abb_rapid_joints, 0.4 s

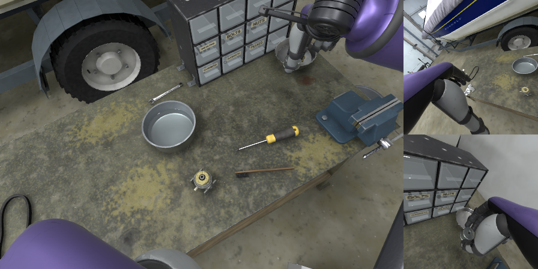R joints -3 39 15 114 5 -109 93, 521 -817 126, 13 1 -99, -15 -99 -3, 43, tips 27 44 218, 42 113 219, 11 113 220, -18 75 98, -39 73 89. L joints 77 -1 -66 105 37 -117 80, 650 -128 445, 0 0 -100, -100 0 0, 168, tips 26 18 216, 37 -182 218, 7 -183 219, -22 -184 213, -49 -181 180. Torso joints 452. Camera 560 -166 771, 23 -43 -87, -95 -29 -11
T_ROB_R: MoveAbsJ [-3.3,39.0,15.0,114.0,4.5,-108.7,92.5], vmax, fine, tool0;
T_ROB_R: g_MoveTo 43.1;
T_ROB_R: Set_thumb [27.3,43.9,218.0];
T_ROB_R: Set_index [41.8,113.2,219.4];
T_ROB_R: Set_middle [11.5,113.1,219.7];
T_ROB_R: Set_ring [-17.9,75.3,97.9];
T_ROB_R: Set_little [-39.0,73.1,89.1];
T_ROB_L: MoveAbsJ [77.1,-0.9,-66.0,104.9,37.2,-116.9,80.2], vmax, fine, tool0;
T_ROB_L: g_MoveTo 168.0;
T_ROB_L: Set_thumb [26.3,18.5,216.2];
T_ROB_L: Set_index [36.9,-182.4,218.3];
T_ROB_L: Set_middle [7.0,-182.9,219.2];
T_ROB_L: Set_ring [-21.9,-184.0,212.7];
T_ROB_L: Set_little [-49.1,-180.7,180.0];
Set_torso [452.0];

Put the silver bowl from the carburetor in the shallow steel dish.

T_ROB_R: MoveAbsJ [-2.1,40.6,17.7,103.5,3.4,-104.1,93.8], vmax, fine, tool0;
T_ROB_R: g_MoveTo 28.6;
T_ROB_R: Set_thumb [28.4,56.0,215.8];
T_ROB_R: Set_index [41.2,107.2,218.5];
T_ROB_R: Set_middle [11.0,107.9,217.7];
T_ROB_R: Set_ring [-17.5,76.1,97.1];
T_ROB_R: Set_little [-37.7,72.4,89.2];
T_ROB_L: MoveAbsJ [77.2,-0.9,-66.0,104.9,37.2,-116.9,80.2], vmax, fine, tool0;
